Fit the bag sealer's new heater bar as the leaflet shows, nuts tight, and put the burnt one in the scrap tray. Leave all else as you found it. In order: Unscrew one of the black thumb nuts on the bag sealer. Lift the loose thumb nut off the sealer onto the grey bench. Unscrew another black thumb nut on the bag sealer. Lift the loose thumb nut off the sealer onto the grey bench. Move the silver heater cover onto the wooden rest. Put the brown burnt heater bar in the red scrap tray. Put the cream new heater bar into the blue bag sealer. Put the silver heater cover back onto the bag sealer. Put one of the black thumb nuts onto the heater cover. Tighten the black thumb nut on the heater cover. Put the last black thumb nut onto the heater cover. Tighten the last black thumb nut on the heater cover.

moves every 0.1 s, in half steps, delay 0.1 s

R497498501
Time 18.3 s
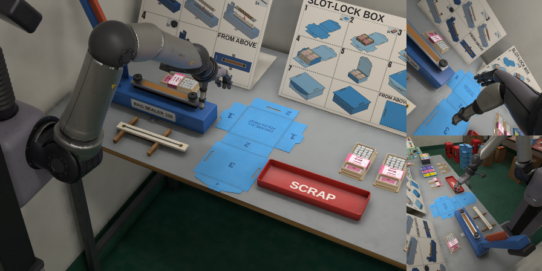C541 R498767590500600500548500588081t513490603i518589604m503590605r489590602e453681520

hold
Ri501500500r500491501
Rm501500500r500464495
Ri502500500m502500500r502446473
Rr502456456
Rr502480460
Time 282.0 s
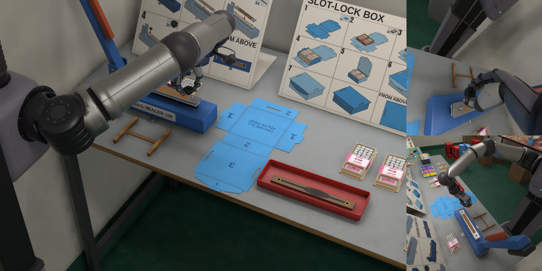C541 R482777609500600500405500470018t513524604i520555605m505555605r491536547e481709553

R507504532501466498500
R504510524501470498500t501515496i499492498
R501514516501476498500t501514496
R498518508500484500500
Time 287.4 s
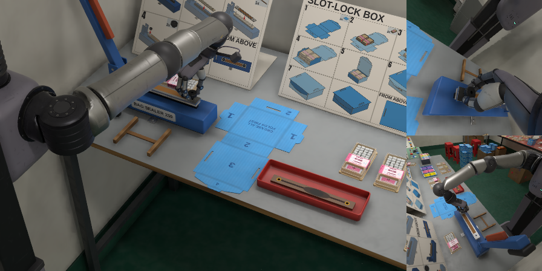C541 R484785615500600500415500448019t514524604i519555605m505555605r491536547e470725567

R498502499
R498502499
R497504501
hold
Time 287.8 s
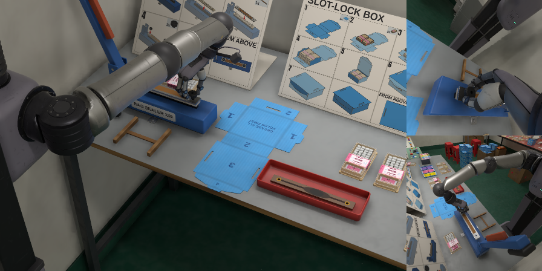C541 R484786615500600500415500448019t514524604i519555605m505555605r491536547e469726567

R496500500
Rt500515495i499491497
Rt500517495i499490497m500493498
Rt500519493i499489496m500492497
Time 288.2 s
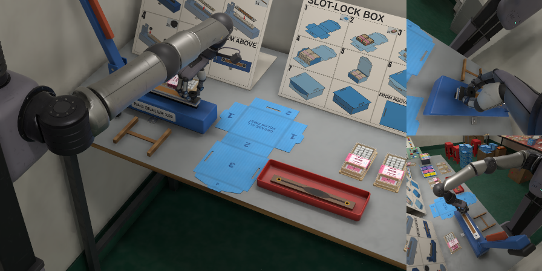C541 R484786615500600500415500448019t514524604i519555605m505555605r491536547e469726568

Rt500521493
hold
hold
hold
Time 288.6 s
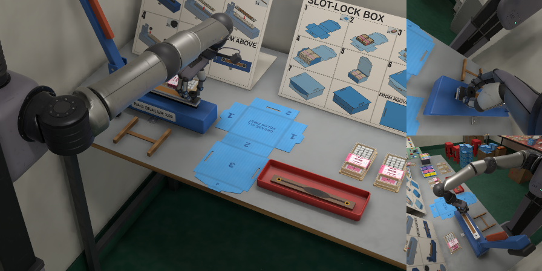C541 R484786615500600500415500448018t513524604i520555605m505554605r491536547e469726568

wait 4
R497500501500516500500
R498500499500532500500
R498500499501548498500
R498500499501556498500
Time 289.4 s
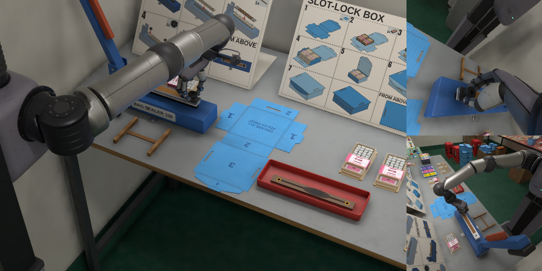C541 R484786615500600500410500457018t512524604i520554605m506555605r491536547e471725566

R497500501500564500500
R497500501500568500500t504520493i498490497m499491497
R497500501500572500500
R498500499500574500500
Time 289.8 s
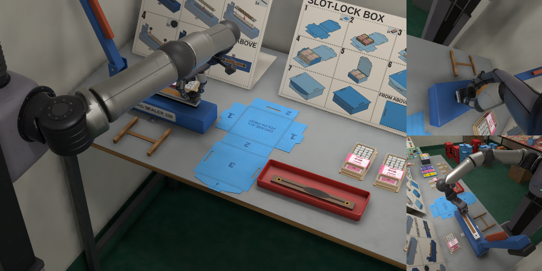C541 R484786615500600500400500491018t511524604i520554605m505555605r491536547e478719559

R498500499500576500500
R498500499500576500500t502517494i498492497m500493497
R498502499502576501500t502515495i498493498m500494498
R498502499502572501500t502514496i499493498m500495498
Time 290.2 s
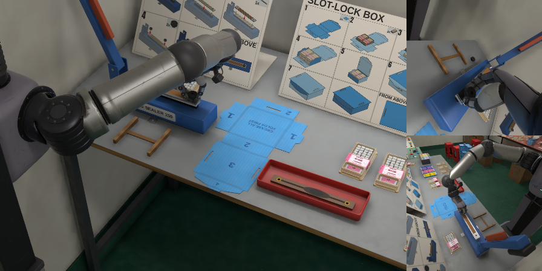C541 R484786615500600500406501534018t512524604i520555605m505554605r491536547e484712549

R498502499502570501500t502516495i499492498m500494498
R498502499500564500500t503519493i499491497m500492497
R498502499500558500500t503521493i498490497m500491497
R498502499500550500500
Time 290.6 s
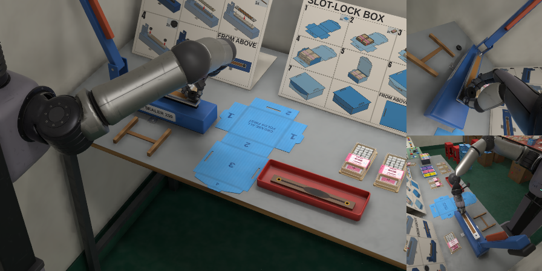C541 R484787615500600500427500568018t512524604i520555605m505555605r491536547e487706540

R498502499500534500500
Ri499490497
hold
hold
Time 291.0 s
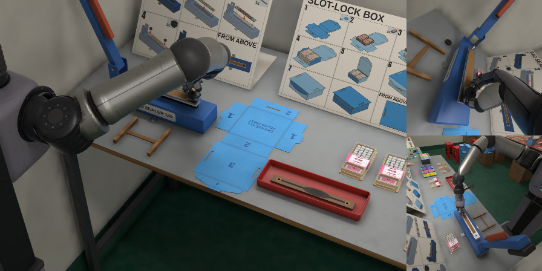C541 R484787615500600501441499581018t512524604i520555605m505555605r491536547e487703537

hold
R499502502498518499500
R499502502498540499500
R497502501498562499500
R497502501501574498500
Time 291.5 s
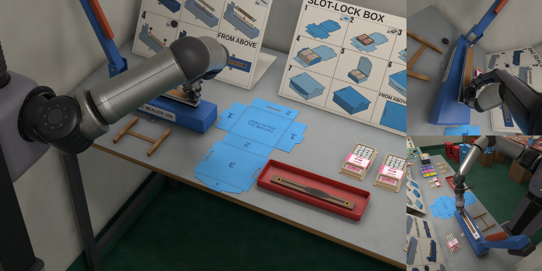C541 R484787615499600500448500586018t512524604i520555605m505555605r491536547e486701537

R497504501501584498500
R497502501498590499500
R497502501498594499500
R499502502498594499500t505521492m500491496
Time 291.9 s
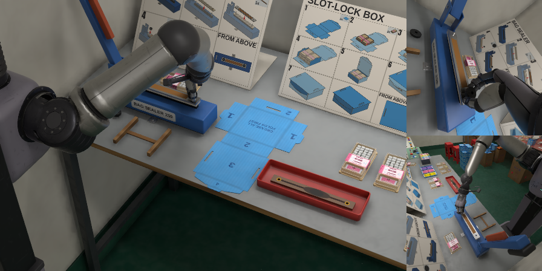C541 R484787615499600501491499600018t511524604i520554605m505555605r491536547e481691540

R500502500499592497500
R500502500499588497500
R498502499499580497500
R497502501499568497500
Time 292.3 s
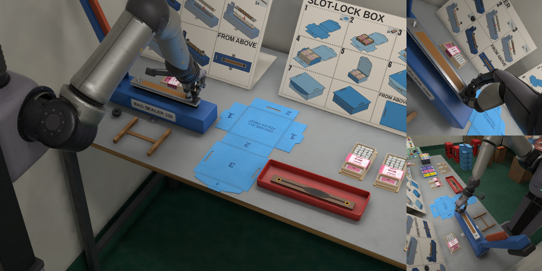C541 R484787615499600500543500590018t513524604i520555605m505555604r491536547e464682552

R497502501501544498500
R496502503500522500500
hold
Rt502520493i498489497
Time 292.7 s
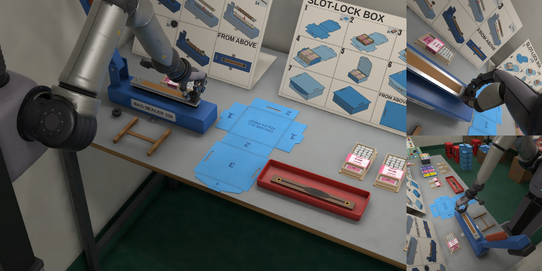C541 R484787615500600501569499572018t514524604i520555605m505555604r491536547e449681562

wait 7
Rt500511497i499494498m500495498
Rt500501500i500499500m500499500
Rt500499500i500501500m500501500
Rt500498500i500503500m500503500
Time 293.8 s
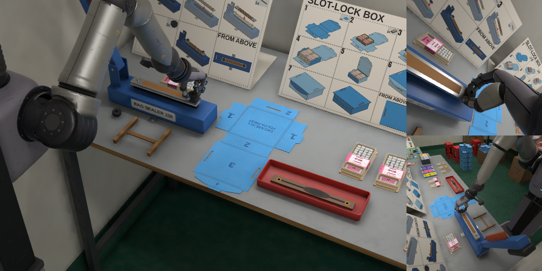C541 R484787615500600501569499572020t514523604i520556605m505555605r491536547e449681562

Rt500497500i500504500m500504500
Rt500494500i500506500m500507500r500499502
Rt499494500r500499504
R497498501r500498505
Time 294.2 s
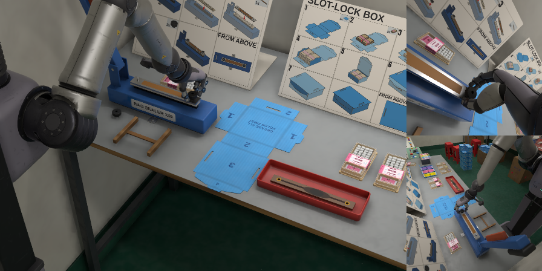C541 R484787615500600500569500572030t514519604i520561605m505561605r491535548e449681562

Rr500499505
Rr500499505
R498498499500488500500
R498498499500464500500r500500502
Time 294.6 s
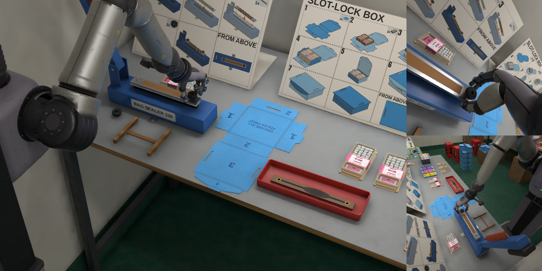C541 R484787615500600500569500573035t513516604i520563605m505563605r492534554e449681562

R500498500500438500500
R501498498500416500500
R500500500500400500500
R498498499500388500500
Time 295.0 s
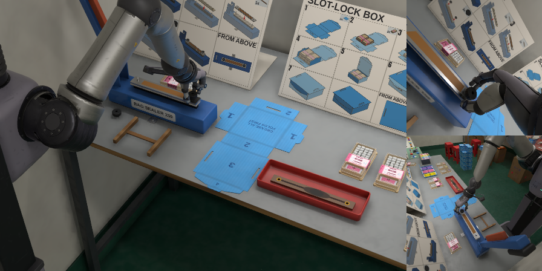C541 R484787615500600500539501592035t513515604i520563605m505563605r492534555e462682554

R500498500500380500500
R503496499501376498500e599600423
R505496498503372499500
R505496498502368501500e543598494
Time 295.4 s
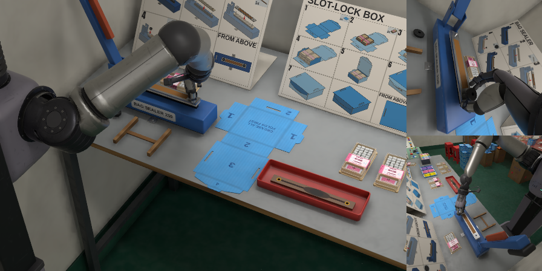C541 R484787616501600499464501593035t513515604i520563605m505563605r492534555e485698537

R503496499500366500500
R500498500499366502500
R496498500499368502500
R495498497499372502500
